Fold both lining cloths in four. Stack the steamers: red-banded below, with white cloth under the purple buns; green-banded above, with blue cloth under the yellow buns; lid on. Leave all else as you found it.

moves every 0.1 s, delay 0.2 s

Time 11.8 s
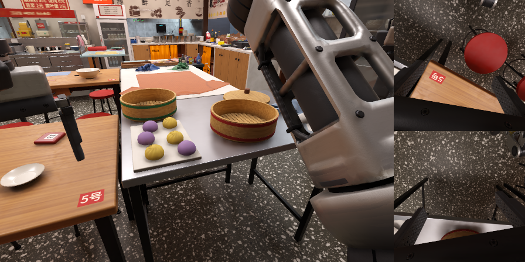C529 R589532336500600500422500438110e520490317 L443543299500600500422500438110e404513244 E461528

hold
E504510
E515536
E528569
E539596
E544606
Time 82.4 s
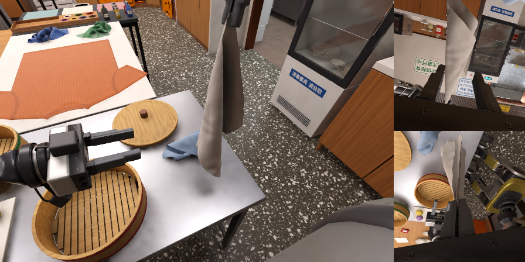C549 R512526325482595473584500445002e585491307 L471570306589517542458500591045e382564223 E476548

R500501500506483498500
R500501500506483498500
R500501501506483499500e495500503
R501501501505483499500
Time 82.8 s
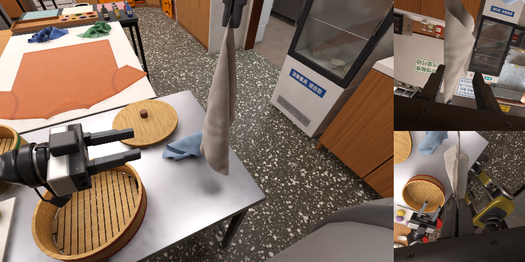C549 R512527325492597478595501468002e581489308 L471570306589517542458500591045e382564223 E476548

R501501501505483498500
R500501501504483499500
R500501501502483499500
R501501501501483500500
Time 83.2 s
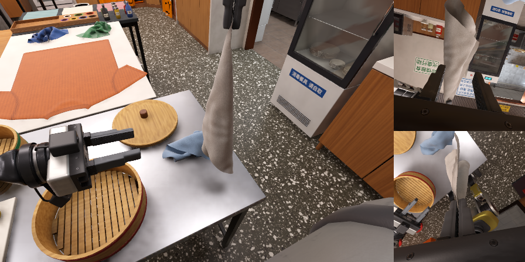C549 R512527326499599485600500494002e579489309 L471570306589517542458500591045e382564223 E476548

R500501501500483500500e497504504
R500501501500482500500
R500501501500482500500
R500501501500482500500e497495498
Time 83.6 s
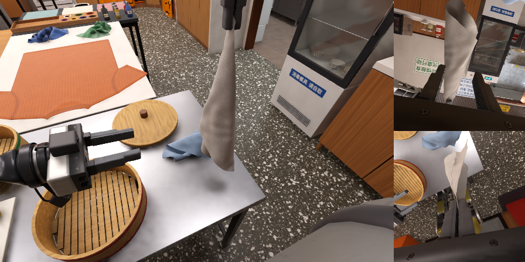C549 R513527326503599486598500520002e578489310 L471570306589517542458500591045e382564223 E476548

R501501501500482500500
R501501501500482500500
R500501501500483500500
R500501501500483500500
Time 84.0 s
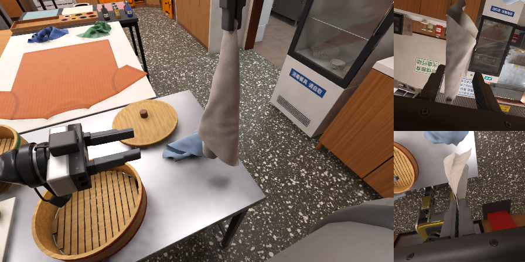C549 R513528327506599487589500546002e576488310 L471570306589517542458500591045e382564223 E476548

R500501501500482500500
R501501501500482500500e498496498
R501501501500482500500
R500501501500483500500
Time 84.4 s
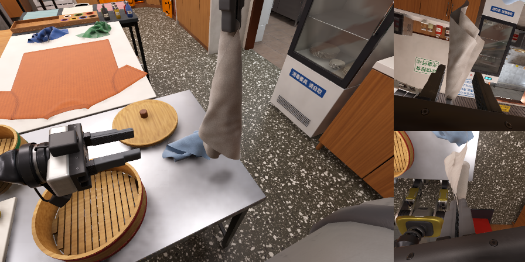C549 R513528327510599489574500568002e575489311 L471570306589517542458500591045e382564223 E476548

R500501501500485500500
R500501501500488500500
R501501500500491500500
hold
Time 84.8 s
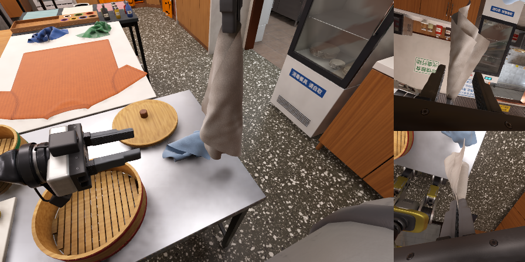C549 R513529328512599492556500583002e574488311 L471570306589517542458500591045e382564223 E476548

R500500500
hold
hold
hold
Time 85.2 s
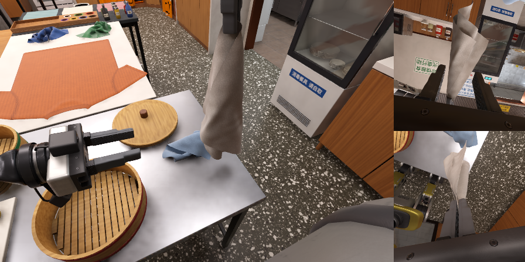C549 R513529328512599493551500586002e574488311 L471570306589517542458500591045e382564223 E476548

hold
hold
hold
hold
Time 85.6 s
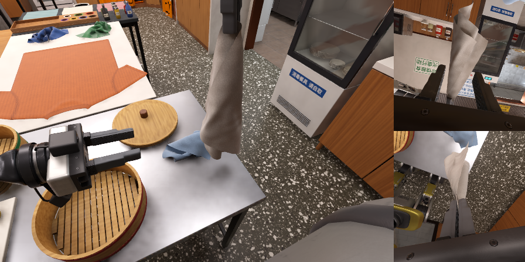C549 R513529328512599493551500586002e574488311 L471570306589517542458500591045e382564223 E476548

hold
hold
hold
hold
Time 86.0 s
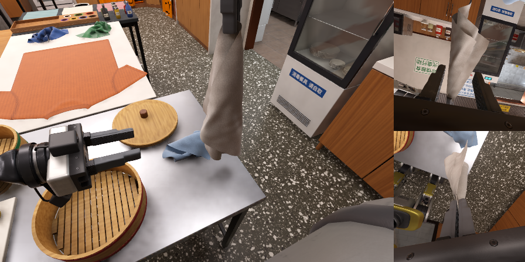C549 R513529328512599493551500586002e574488311 L471570306589517542458500591045e382564223 E476548

hold
hold
hold
hold
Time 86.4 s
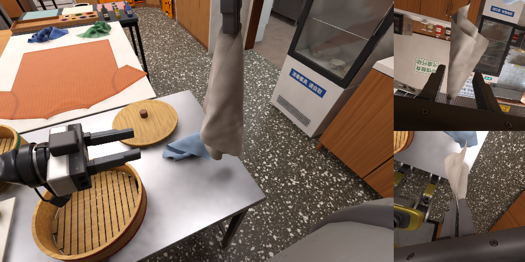C549 R513529328512599493551500586002e574488311 L471570306589517542458500591045e382564223 E476548

hold
hold
hold
R500500500500499500500
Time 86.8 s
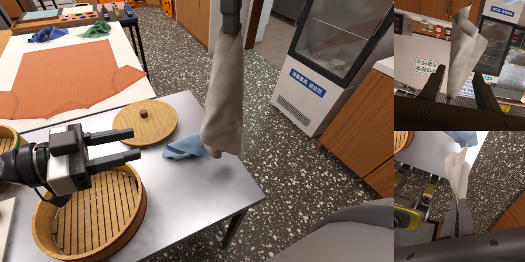C549 R513529328512599493551500586002e574488311 L471570306589517542458500591045e382564223 E476548

hold
hold
hold
hold
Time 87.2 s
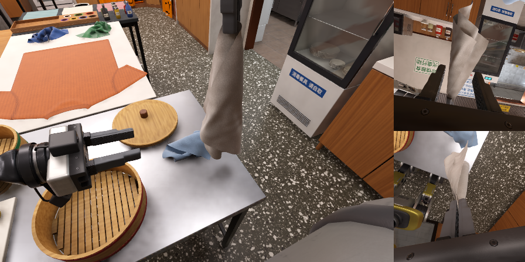C549 R513529328512599493550500586002e574488311 L471570306589517542458500591045e382564223 E476548

hold
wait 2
R500499500500497500500
R500499500500493500500e500497498 L501500500
R501499501500489500500e500495496
